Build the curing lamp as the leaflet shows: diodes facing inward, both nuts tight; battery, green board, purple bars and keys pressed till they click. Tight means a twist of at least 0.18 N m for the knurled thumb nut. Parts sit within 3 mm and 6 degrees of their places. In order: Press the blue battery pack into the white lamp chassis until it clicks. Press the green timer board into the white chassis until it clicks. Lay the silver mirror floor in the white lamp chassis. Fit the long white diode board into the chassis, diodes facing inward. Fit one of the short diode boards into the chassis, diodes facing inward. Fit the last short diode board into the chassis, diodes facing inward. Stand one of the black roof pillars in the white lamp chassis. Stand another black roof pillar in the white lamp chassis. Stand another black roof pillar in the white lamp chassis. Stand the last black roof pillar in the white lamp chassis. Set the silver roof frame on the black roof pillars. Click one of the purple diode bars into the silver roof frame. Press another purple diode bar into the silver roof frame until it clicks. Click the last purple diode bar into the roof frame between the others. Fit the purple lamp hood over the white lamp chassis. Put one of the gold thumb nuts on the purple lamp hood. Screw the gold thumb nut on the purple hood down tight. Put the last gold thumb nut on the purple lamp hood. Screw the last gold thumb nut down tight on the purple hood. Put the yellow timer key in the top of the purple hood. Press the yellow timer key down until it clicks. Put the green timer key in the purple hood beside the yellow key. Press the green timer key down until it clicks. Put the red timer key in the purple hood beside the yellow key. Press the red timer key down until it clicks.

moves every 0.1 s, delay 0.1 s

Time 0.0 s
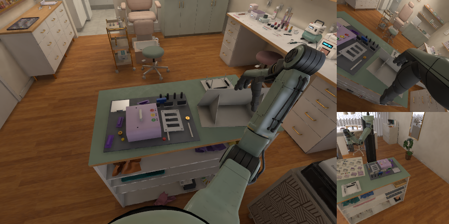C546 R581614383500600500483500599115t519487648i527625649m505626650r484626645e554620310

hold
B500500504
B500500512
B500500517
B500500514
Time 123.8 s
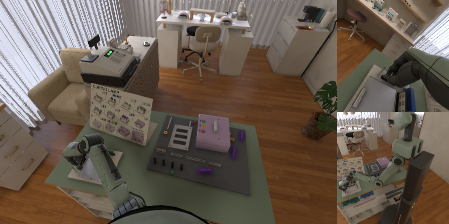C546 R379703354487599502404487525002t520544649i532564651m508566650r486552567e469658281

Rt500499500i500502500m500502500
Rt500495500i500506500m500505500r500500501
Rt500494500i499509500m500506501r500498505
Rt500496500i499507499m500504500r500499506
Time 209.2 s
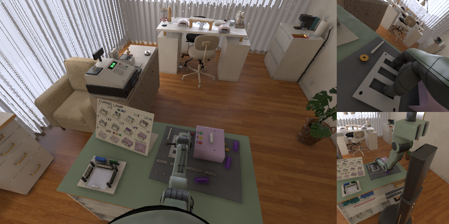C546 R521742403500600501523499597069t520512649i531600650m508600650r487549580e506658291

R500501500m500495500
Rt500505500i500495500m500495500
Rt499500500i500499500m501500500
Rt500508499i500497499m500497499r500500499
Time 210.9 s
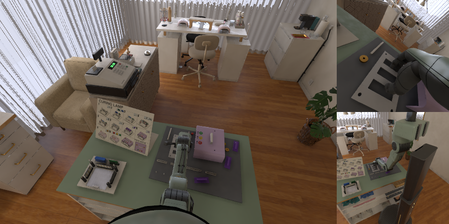C546 R521740403500600502523499597045t520524648i530588649m508590649r487551568e506658290

R500493500t501513498
R500490502t501507499i500497500m500494499r500501499
R500489501t500502500i500503501m499495499
R500491499t500499500i500505501m499496499
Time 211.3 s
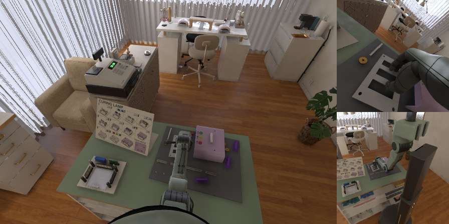C546 R521737403500600502523498597042t520526648i530584649m508592650r487552567e505659289

Rt500498500i500505500r500500501
R500499500t500498500m500498500r500499503
R500501501t500497501i501503500m500501501r500497509
Rt500497501i501503501m501502501
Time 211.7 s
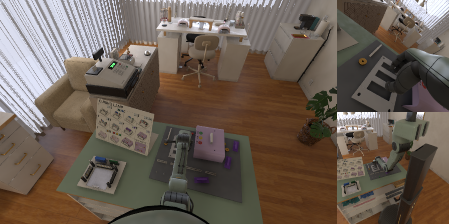C546 R521736403500600502523498597046t520524648i530589649m508589650r487550570e505659289

Rr500499507
Ri500501500m500501500r500499505
hold
hold
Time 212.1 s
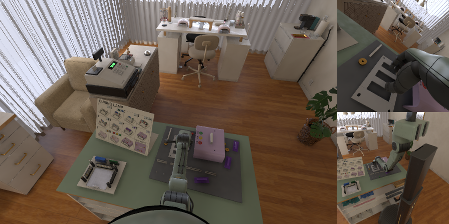C546 R521736403500600502523498597050t520522649i531591650m508590650r487548579e505659289

Rr500500501
hold
hold
hold
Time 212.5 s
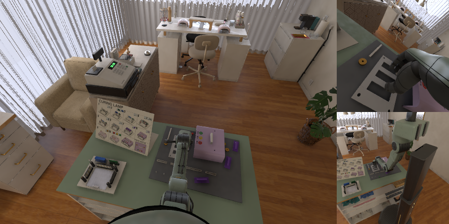C546 R521736403500600502523498597050t520522649i531591650m508590650r487548580e505659289

hold
hold
R501501498500502500500
R502502497500503500500t500496500i500503500m500504500
R501503498500502500500t500493500i500507500m500507500
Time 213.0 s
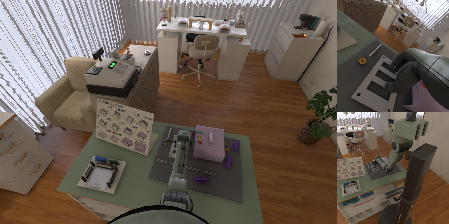C546 R522736402500600502525498597050t520522649i531591650m508590650r487548580e505659288

R500504499t500491500i500509500m500509500
R500505500
R500506500
R500507500
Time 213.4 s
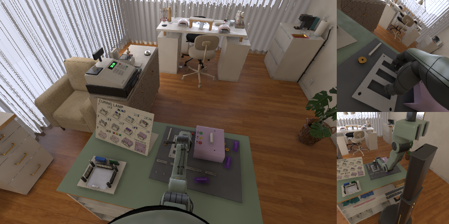C546 R522738402500600502526498597067t520513649i531600650m508599650r487548580e505659288

R500509500
R500508500
R500505500
R500502500
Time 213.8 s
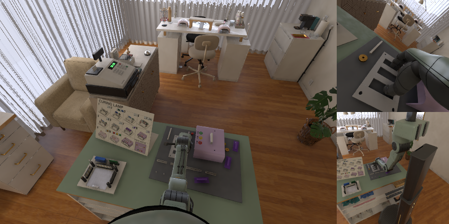C546 R522741402500600502526498597068t519513649i531600650m508600650r487548580e505658290

R500501500
hold
hold
Rt500503500i500496500m500497500
Rt500506500i500498500m500498500
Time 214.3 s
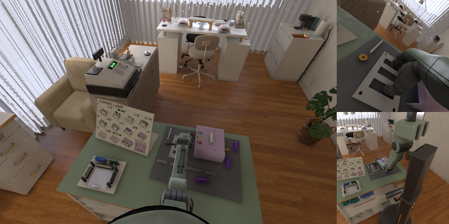C546 R522742402500600501526499597068t519513649i531599650m508599650r487548580e506658290

Rt500511499i500496500m500496499r500500497
R500501500t501514499i499496500m500496499r500500496
Ri499495500m500496499
Rm500495500r500500496
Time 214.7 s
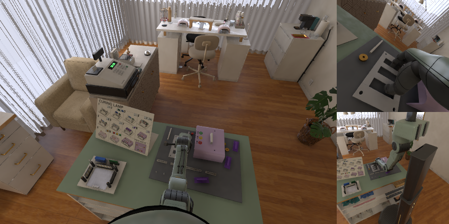C546 R522742402500600501526499597061t520517649i530597650m508597649r487548576e506658290

Rt500508499i500496500m500497500
Rt500506500i500498500m500498500r500500497
Rt500504500r500501497
Rt500503500i500499500m500499500
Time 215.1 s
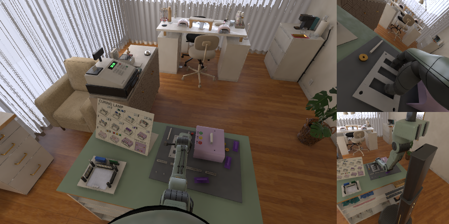C546 R522742402500600501526499597061t519517649i531597650m508597650r487549572e506658290

Rr500501500
R499501500t500502500r500500502
R498501500i500499500m500499500r500500504
R495501501
R492501502r500500503
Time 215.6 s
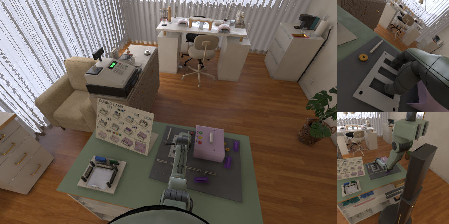C546 R521742402500600502526499596062t519516649i531597650m508598650r487549574e505658290

R490501502t501503500r500500501
R489501503t502504500
R490501503r500500499
R491501502r500500498
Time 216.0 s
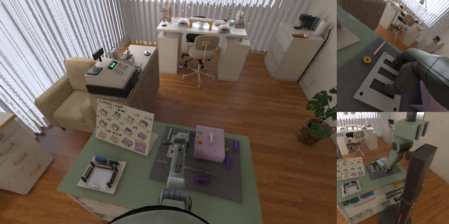C546 R517742403500600501526499597062t518516649i531597650m508598650r487549576e504658291

R493501502
R495501501
hold
R499501500t500498500r500499506
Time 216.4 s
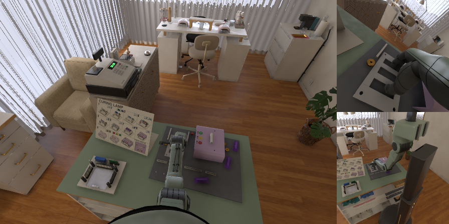C546 R515742404500600501526499597059t519518649i531597650m508597650r487549574e503658291

hold
Rt500496500
Rt501496500
hold
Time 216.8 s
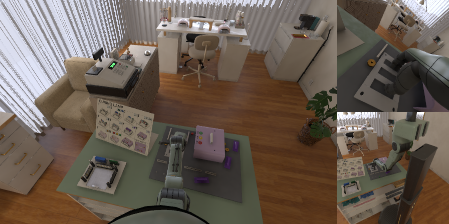C546 R514742404500600501526499597062t519516649i531596650m508597650r487548580e503658291

hold
R500496500
R500491499500499500500
R496489494502496503500t500501500
R493491488504494507500
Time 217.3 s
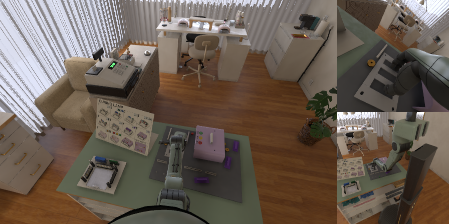C546 R514739403499600502525498597063t520514649i531596650m508597650r487548580e503659288

R494494488503494507500
R496496493502496504500
R498498497502498502500
hold
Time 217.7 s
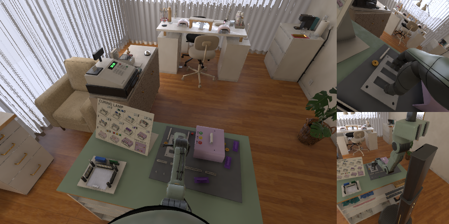C546 R511737399491599506518496598062t520515649i531596650m508597650r487548580e504662282

hold
hold
hold
Rt500497501i499504501m500494498
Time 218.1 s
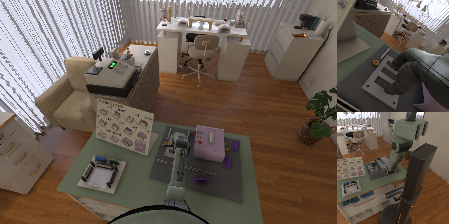C546 R511737399491599506517495598062t520515649i531596650m508597650r487548580e504662282

Rt500489501i496514501m499479487
Rt500480501i494519501m499463466
Rt500477499i491522498m500463450
Rm502480457
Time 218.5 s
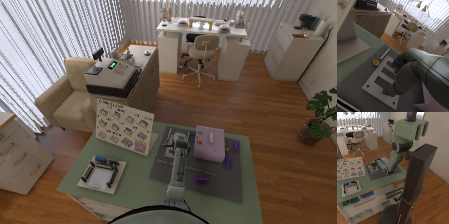C546 R511737399491599506518495598070t520500650i526613651m505566627r487548580e504662282

Rt500491497i495508497m501493474
Rt500496499m500498490
Rm500499496
hold
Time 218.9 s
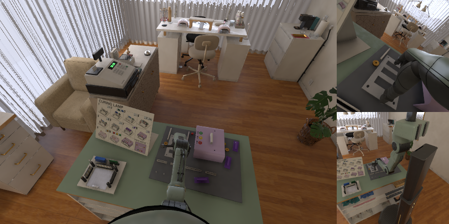C546 R511737399491599506518495598080t520488648i520620650m508553591r487548580e504662282

Rm500500499
Rt500506501i499500500
Rt500510501i500497500
Rt500512501i500493500
Rt499511500i500491499
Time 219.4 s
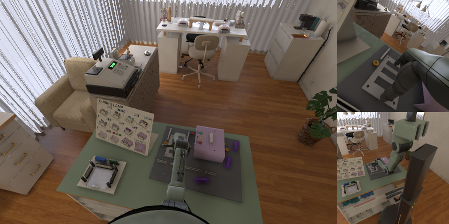C546 R511737399491599506518495598069t520496649i520616650m508552590r487548580e504662282

Rt500511500i500490499
Rt500511500i500490500
Rt500510497i500490496
Rt500510491i500489490
